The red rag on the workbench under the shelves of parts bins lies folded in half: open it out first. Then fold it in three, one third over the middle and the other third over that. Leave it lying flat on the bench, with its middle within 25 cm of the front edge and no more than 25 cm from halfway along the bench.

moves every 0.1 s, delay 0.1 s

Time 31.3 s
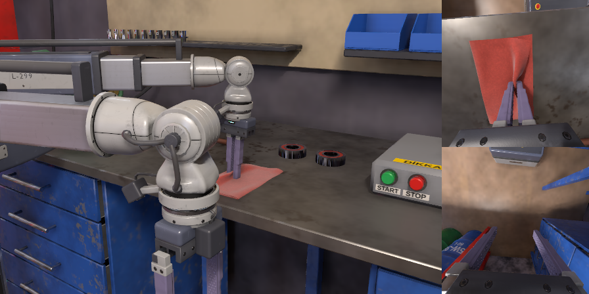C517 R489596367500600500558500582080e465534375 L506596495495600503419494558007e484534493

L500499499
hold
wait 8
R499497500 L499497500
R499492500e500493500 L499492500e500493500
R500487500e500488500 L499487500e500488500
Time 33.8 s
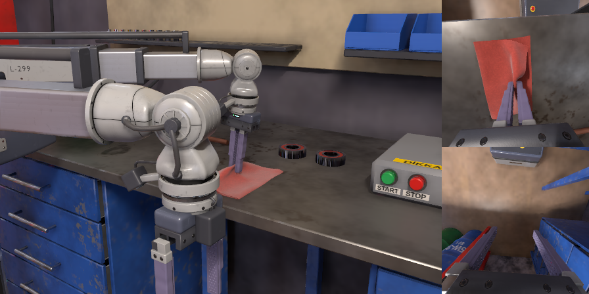C517 R489592367500600500558500582080e466530375 L507592494489599507419487558007e488530490

L503495497505500506500
L504495496504500506500
L504495496504500505500
L504495496504500505500
L504495496503500504500
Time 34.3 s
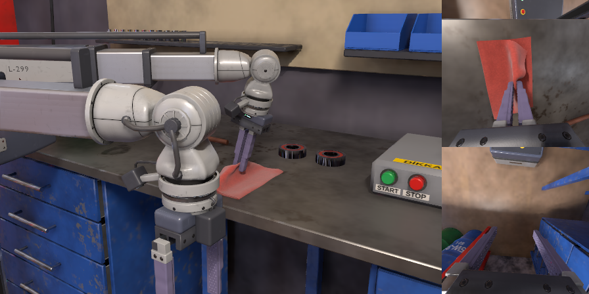C517 R489592367500600500558500582080e466530375 L509590493478596515422473556007e497530485

L504495495503500504500
L505494495503500504500
L506494495503500505500
L507494495503500504500
L508495494503500504500
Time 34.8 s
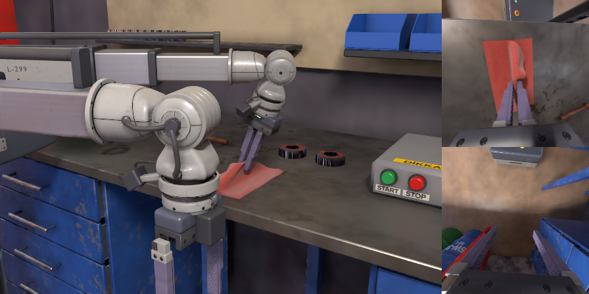C517 R489592367500600500558500582080e466530375 L512588490470593521424464554007e505530480

L508495493502500503500
L508496493502500502500
L508496493501500502500
L508497493
L509498493500500500500
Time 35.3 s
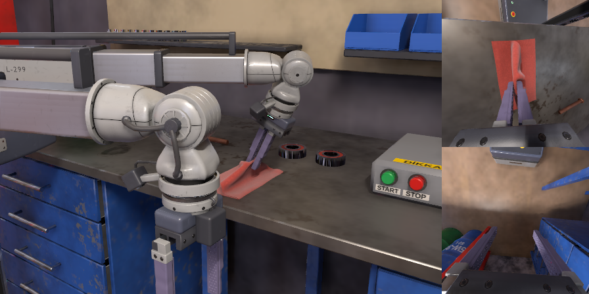C517 R489592367500600500558500582080e466530375 L516587487466591524426458553007e512530475

L509499493
L510499492
L510499492
L510499492499500499500
L510499492
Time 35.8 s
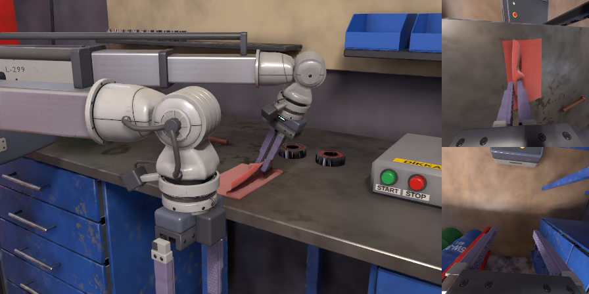C517 R489592367500600500558500582080e466530375 L521587484466591524426458553007e518530472

L510499492
L510500492499500498500
L510500493
L509501493498500497500
L509502493497500496500
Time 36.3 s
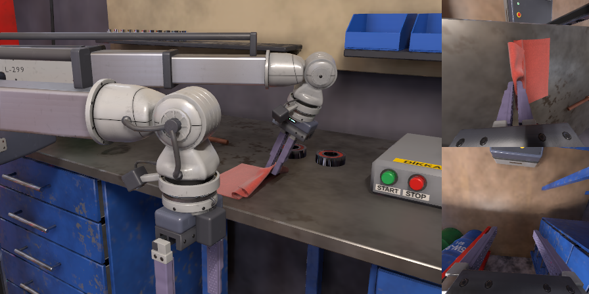C517 R489592367500600500558500582080e466530375 L527587480467592523425460553007e522530469

L509503493496500495500
L509503493496500494500
L509503493496500494500
L508503493496500494500
L508502494496500494500
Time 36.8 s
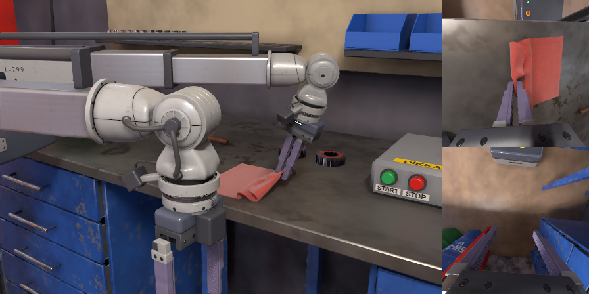C517 R489592367500600500558500582080e466530375 L532590476475595518423469555007e523530469

L507502494496500494500
L506502495496500494500
L505501495496500494500
L505501495495500494500
L505501495495500493500
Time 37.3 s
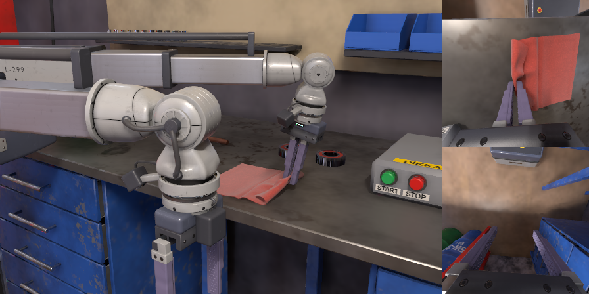C517 R489592367500600500558500582080e466530375 L536591473484598511420481557007e520530470

L505500496495500493500
L505500496495500493500
L504499497495500493500
L503499497495500493500
L501498498497500495500
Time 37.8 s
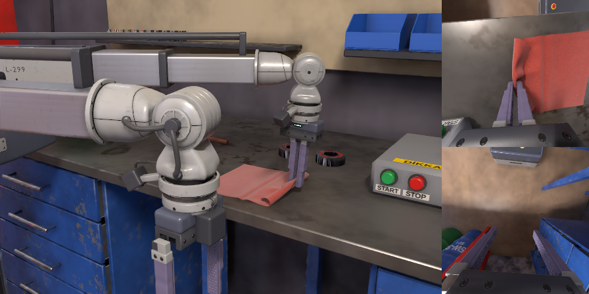C517 R489592367500600500558500582080e466530375 L539593471496600502419495558007e516530473

hold
L500498499
hold
hold
hold
